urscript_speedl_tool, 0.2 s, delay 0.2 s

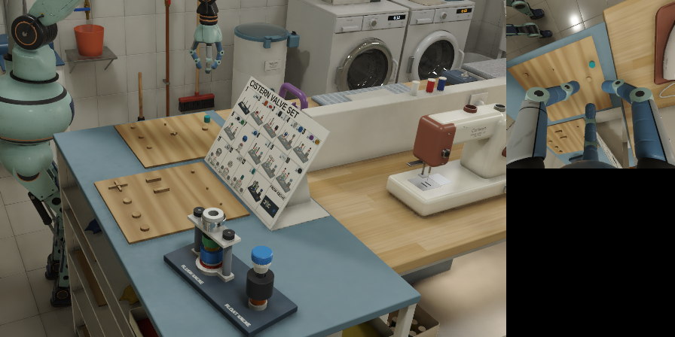R -112 689 1959, 0 100 0, 94 0 -35, 39, tips 0 -27 146, 24 14 146, -24 14 147. Base. Camera 902, 3 48 88, 100 -6 0

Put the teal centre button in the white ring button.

speedl(in_tool([-0.002, -0.001, 0.040, 0.00, 0.00, 0.00]), a=5)
rq_move(187)
set_thumb([0.000, 0.000, 0.000])
set_index([0.000, 0.000, 0.000])
set_middle([0.005, -0.004, -0.003])
set_base([0.002, 0.000, 0.00])
